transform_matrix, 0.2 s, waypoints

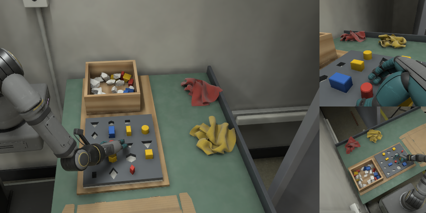R 413 -116 51, 1 73 -68, 100 2 4, 40, tips 13 13 104, 18 66 105, 4 67 105. Base. Camera 421 -851 897, 15 72 -67, 99 -16 5
matrix: -0.041 0.999 0.012 0.413 0.685 0.019 0.729 -0.116 0.728 0.038 -0.685 0.051; gripper: 0.040; thumb: 0.013 0.013 0.104; index: 0.018 0.066 0.105; middle: 0.004 0.067 0.105
base: 0.000 0.000 0.000

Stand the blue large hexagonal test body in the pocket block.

gripper: 0.039; thumb: 0.013 0.013 0.105; middle: 0.004 0.065 0.105
